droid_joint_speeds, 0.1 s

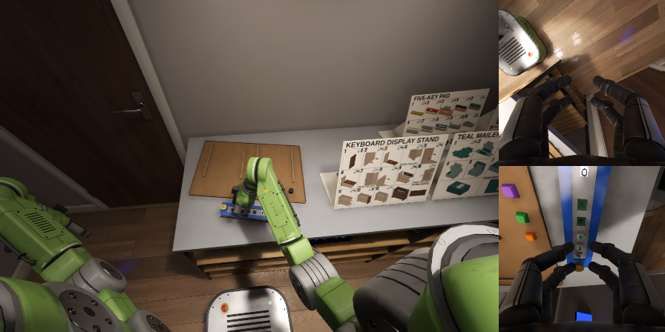R joints -20 -15 49 80 148 132 -16, 444 4 76, 4 29 -96, -99 13 0, 21, tips 18 -18 146, 18 18 146, -18 18 147, -18 -18 146. L joints 50 -10 76 45 122 145 -50, 363 535 139, 0 0 -100, 54 84 0, 31, tips 18 23 147, 18 -23 147, -18 -24 146, -18 23 146. Torso joints 727. Base. Head -6 52. Camera 107 -5 767, 61 -6 -79, -10 -100 0

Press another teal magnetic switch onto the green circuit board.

[0.00, 0.00, 0.00, 0.00, 0.00, 0.00, 0.00, 0.84, 0.000, 0.000, 0.000, 0.000, 0.000, 0.000, 0.000, 0.000, 0.000, 0.000, 0.000, 0.000, 0.00, 0.00, 0.00, 0.00, 0.00, 0.00, 0.00, 0.75, 0.000, 0.000, 0.000, 0.000, 0.000, 0.000, 0.000, 0.000, 0.000, 0.000, 0.000, 0.000, 0.000, 0.000, 0.000, 0.00, 0.00, 0.00]
